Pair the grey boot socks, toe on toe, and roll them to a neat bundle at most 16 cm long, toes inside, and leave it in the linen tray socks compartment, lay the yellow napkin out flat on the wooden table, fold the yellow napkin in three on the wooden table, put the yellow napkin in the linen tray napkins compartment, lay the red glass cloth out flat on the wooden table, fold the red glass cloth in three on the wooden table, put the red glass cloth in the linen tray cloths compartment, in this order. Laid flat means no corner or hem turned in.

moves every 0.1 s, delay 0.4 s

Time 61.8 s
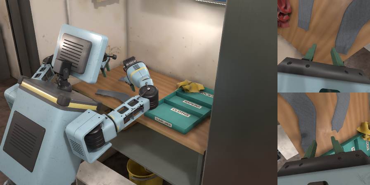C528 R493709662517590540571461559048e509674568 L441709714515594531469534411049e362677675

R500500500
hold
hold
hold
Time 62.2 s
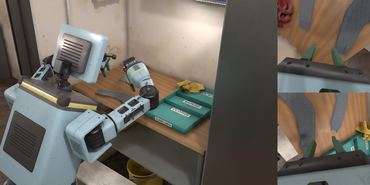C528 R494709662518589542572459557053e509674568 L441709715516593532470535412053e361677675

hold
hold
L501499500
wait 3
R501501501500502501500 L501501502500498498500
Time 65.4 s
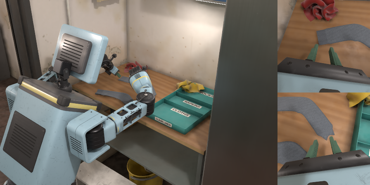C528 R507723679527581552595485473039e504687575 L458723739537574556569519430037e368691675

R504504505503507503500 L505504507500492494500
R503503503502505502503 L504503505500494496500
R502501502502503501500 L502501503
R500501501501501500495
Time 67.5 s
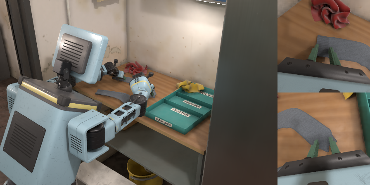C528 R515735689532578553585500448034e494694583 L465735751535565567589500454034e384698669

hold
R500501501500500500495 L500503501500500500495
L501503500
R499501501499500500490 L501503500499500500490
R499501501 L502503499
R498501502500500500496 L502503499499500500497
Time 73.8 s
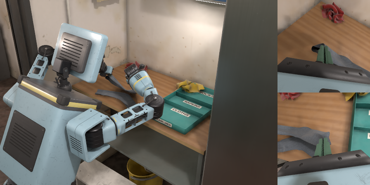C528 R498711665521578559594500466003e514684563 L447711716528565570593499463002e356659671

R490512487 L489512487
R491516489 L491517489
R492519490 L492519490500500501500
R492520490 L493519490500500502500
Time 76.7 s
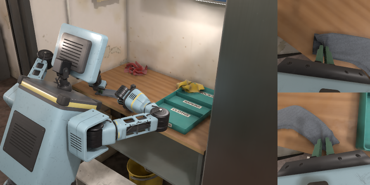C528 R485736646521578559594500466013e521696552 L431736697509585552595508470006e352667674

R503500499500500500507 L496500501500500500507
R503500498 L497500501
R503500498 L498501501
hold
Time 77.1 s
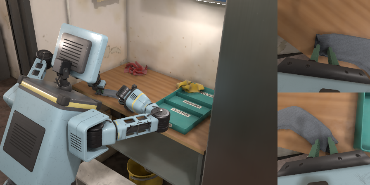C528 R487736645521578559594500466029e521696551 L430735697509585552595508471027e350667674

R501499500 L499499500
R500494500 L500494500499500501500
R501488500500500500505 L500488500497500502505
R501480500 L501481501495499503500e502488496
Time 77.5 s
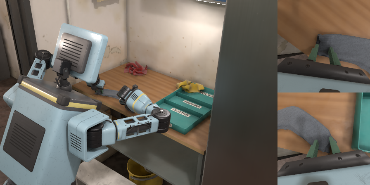C528 R488736645521578559594500466036e522696550 L428735698509585552595507470034e349667674

R501474500500499500500e501484500 L502475501493500503500
R504470498500494500500 L506474500492504502500
R510469495501489500500 L511476499492508500500
R517475491501488500500 L516482495493510499500
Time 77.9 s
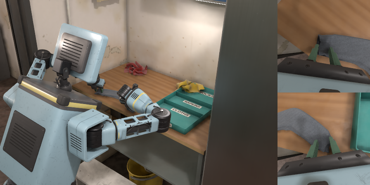C528 R488734645521578559594501466036e522695550 L428734698509586551595508470034e349666674

R523479489501489500500 L521485492494510499503
R527484487500489500504 L523489490494508499500
R529488486500490500500 L524492490494507499503
R528492486501492500500e507498471 L523495490495507499500
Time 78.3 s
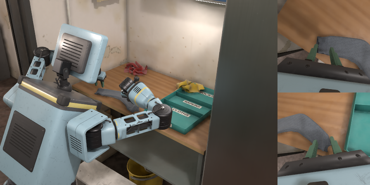C528 R491721644516578561597501474041e524688546 L430722698508592539593507464039e350662672

R525495487501494500500 L521497490496506499500
R519496490500495500500 L516498493498504499500
R514498494500496500500 L512499496499502499500
R508500497500498500503 L506501498499501499504
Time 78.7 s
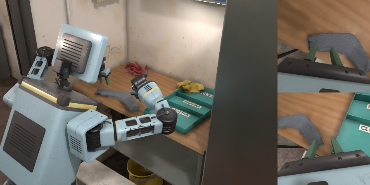C528 R502713638506577563599500490045e528687534 L440717694514595529588502452043e356661672

hold
L500500500500500500497
R499500500500501500495
L500500500
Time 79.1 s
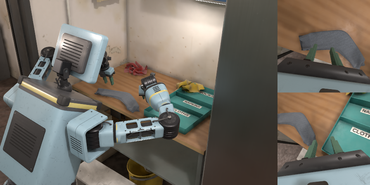C528 R511711634501577564600501498045e530687526 L448716691517595525584499446043e361662671

R500500500500500500500
hold
hold
R503500499500499500500 L504501495499502501500
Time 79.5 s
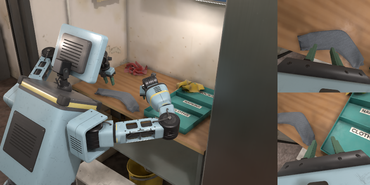C528 R511711634501577564600501498046e530687526 L448716690517595524584498446044e362662671

R505499498499498500500 L509502489499504502500
R509498496499497500500 L516504482499506503500
R511497495499496500500 L520505477498508504500e523497494
R513498493499495500500 L523506473498510504500
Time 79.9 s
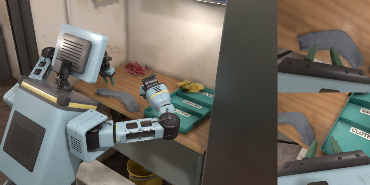C528 R511711634501577564600501498043e530687526 L448716690517596524584498446044e362662671

R514497493498495500500 L525506471498511504500
R515498493498495500500 L525508470498511505500
R515496494498495499500 L525506470498510505500
R515497493498495500500 L525507470497510505500
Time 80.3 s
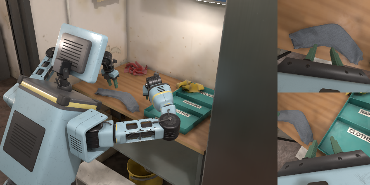C528 R515711632498578563600501503043e530687524 L454718683515597520579501439044e369662670

R514497493498494500500 L525507470497511505505
R515498493498494500500 L524507470498511505500
R515497494499495500500 L525507470498511505496
R515496494499495500500 L525506470498511505500
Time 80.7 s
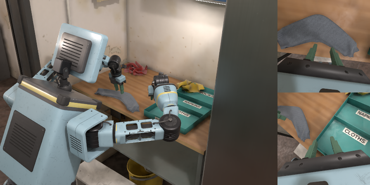C528 R521710629494579560599500510043e530686522 L465721671511598515568504427044e382663665

R514497493498495499500 L525506471498510504500
R512497494498495499500 L524506473498509504500
R511497495499496500500 L521506476498509504500
R509498496499497500500 L516505481498507503500
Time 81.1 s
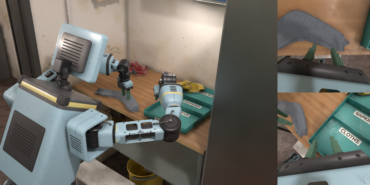C528 R528708626488581558598501520043e530686521 L478724656504599509553506415045e397666658

R506500497499498500500 L511503487499505502500
R503499499 L505501494500502501504
hold
L500500501500500499497
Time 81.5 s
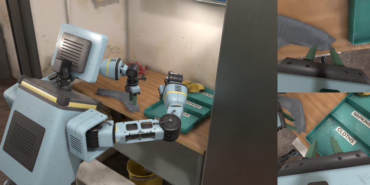C528 R534707623484582555596501526043e530686521 L488727645499600506540506408045e410670648

hold
L500500500500500500500
hold
hold
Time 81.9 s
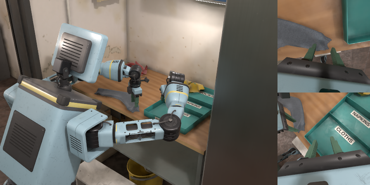C528 R535706623484583554596501528043e530686521 L490727642498600505537506407048e414671643

hold
L501503500
L501506500500500500505
L500509501
L500511501
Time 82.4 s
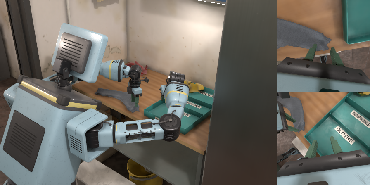C528 R535706623484583554596501528043e530686521 L490727642498600505537506407046e414671644

L500514501
L500516501
L500516501
L500513501500500500504
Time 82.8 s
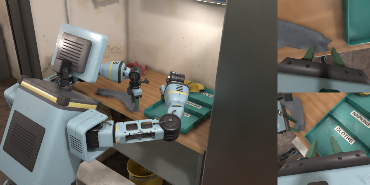C528 R535706623484583554596501528043e530686521 L490730642498600505537506407051e414673644

L499510501
L500507501500500500497
L500505501
hold
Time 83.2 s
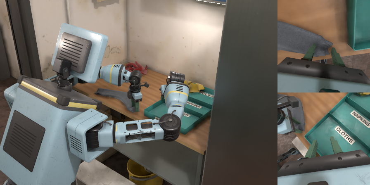C528 R535706623484583554596501528043e530686521 L490737643498600505537506407052e414676645

hold
hold
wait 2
L500505501500500500492
L499505502500500500490
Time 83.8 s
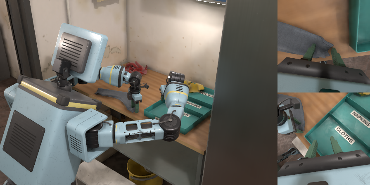C528 R535706623484583554596501528043e530686521 L490738643498600506537506407053e414677645

L499504502499500500493
L499504502499500500490
L499505502
L499505501499501500496
L499505502
L499505502499500500493
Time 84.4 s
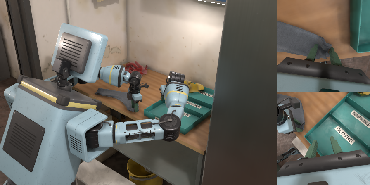C528 R535706623484583554596501528043e530686521 L489738644498600506537506407039e414677645

L499505502
L500505501499500500494
L499505502
L499505502499500500494
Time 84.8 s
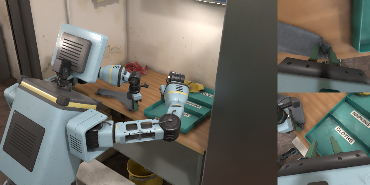C528 R535706623484583554596501528043e530686521 L489738645498600506537506407029e413677646

L499505502
L499506501499500500496
L499506502
L499506502
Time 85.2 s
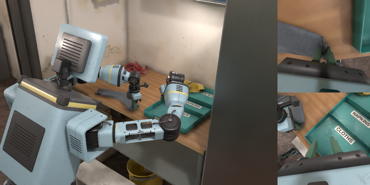C528 R535706623484583554596501528043e530686521 L489738646498600506537506407016e413677646

L499506503
L499506504
hold
hold
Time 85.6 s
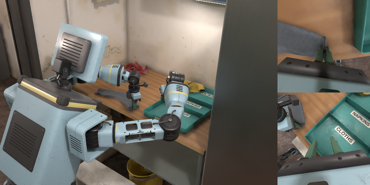C528 R535706623484583554596501528043e530686521 L488738646499600506537506407007e412677647

hold
L499503502498500500500
L499500502496500499500
L499497503494500498500
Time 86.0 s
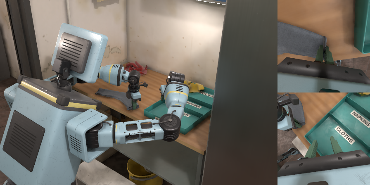C528 R535706623484582554596501528043e530686521 L488738647499600505537505407007e412677647

L499493503493500497500
L499489503490500496500
L498488504488500496500
L498491505488500495500
L498493506488500495500
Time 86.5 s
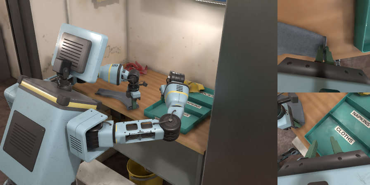C528 R535707623484583554596501528043e530686521 L488737648500600500537500407007e411677649

L497494506488500496500
L497494507488500496500
L497497507487500495500
L497499508487500495500
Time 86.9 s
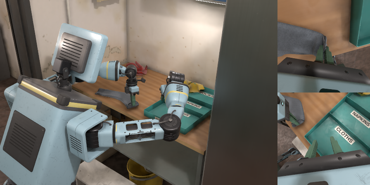C528 R535706623484582554596501528043e530686521 L487733649507599484536483408006e406679653

L497500509488500495500
L497501509488500495500
L496503509488500495500
L496504509488500495500
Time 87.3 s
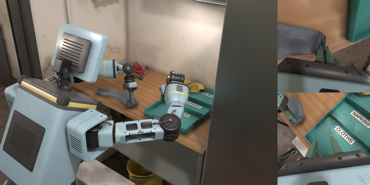C528 R535706623484582554596501528043e530686521 L486730652513593466534464413006e403682657

L497504509488500496500
L497505508489500496500
L498506507490500496500
L497506507492500497500
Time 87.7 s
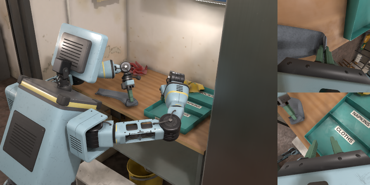C528 R535706623484583554596501528043e530686521 L485730656519585452531448421006e400688660

L498505504494500498500
L499505503496500499500
L500503501498500499500
hold
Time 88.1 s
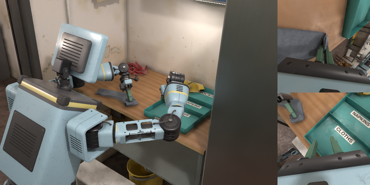C528 R535706623484583554596501528043e530686521 L483733660525573437527432432006e401693659

hold
hold
hold
hold
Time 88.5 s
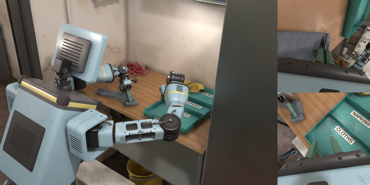C528 R535706623484583554596501528043e530686521 L483734661527568432525427437006e402695657

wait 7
L500499500500500500503
L501498499500500500510
L501498498
L501498497500500500508
L501498498
